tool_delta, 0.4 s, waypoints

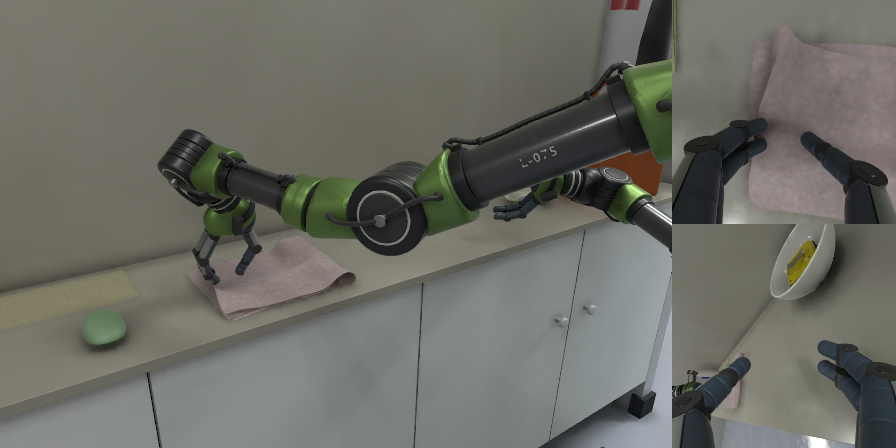R 354 351 1096, -83 42 36, 54 77 33, 70, tips 0 -44 145, 12 43 147, -12 43 147. L -205 397 837, -17 97 16, 85 6 52, 34, tips 0 26 145, 12 -25 147, -12 -25 147. Camera 436, 0 35 94, 100 1 0

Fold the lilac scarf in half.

R500500500500500500499t500500500i500500500m500500500 L496502519501500500501t500500500i500499500m500500500
